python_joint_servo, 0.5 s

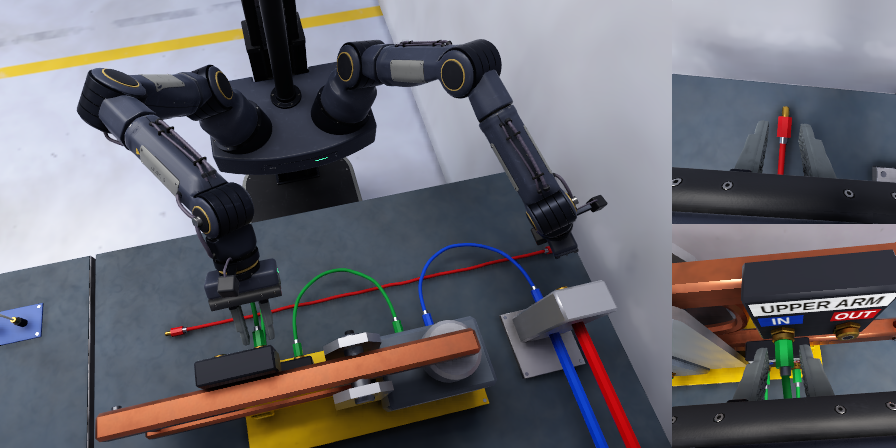R joints 6 39 41 66 -66 59 38, 688 -146 263, 67 0 -74, 0 -100 0, 30. L joints 15 47 -8 55 -44 66 85, 588 531 67, 0 49 -87, 100 0 0, 30. Torso joints 466. Base. Camera 859 -44 1005, -41 9 -91, 22 97 -1
right.servo_j([0.100, 0.675, 0.719, 1.157, -1.159, 1.024, 0.669])
right.gripper.move(0.030)
left.servo_j([0.253, 0.826, -0.147, 0.952, -0.765, 1.155, 1.477])
left.gripper.move(0.030)
torso.move(0.466)
base.move(0.000, 0.000, 0.000)

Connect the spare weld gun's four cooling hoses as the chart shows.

right.servo_j([0.039, 0.625, 0.677, 1.149, -1.165, 1.125, 0.788])
